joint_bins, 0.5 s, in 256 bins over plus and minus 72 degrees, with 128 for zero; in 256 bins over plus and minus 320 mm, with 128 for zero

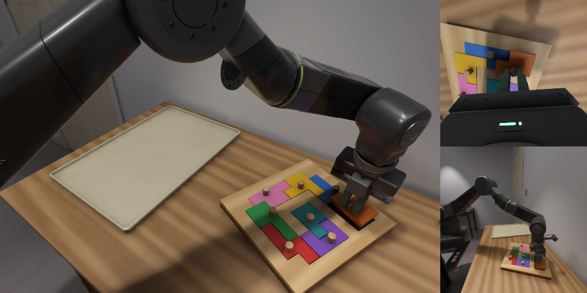R joints 36 72 40 6 63 -22, 626 -459 63, 13 3 -99, -28 -96 -7, 14. Torso joints 478. Base. Camera 151 -397 513, 71 37 -60, 45 -89 -2

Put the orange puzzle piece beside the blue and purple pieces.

128 128 129 128 128 128 1 128 128 128 128
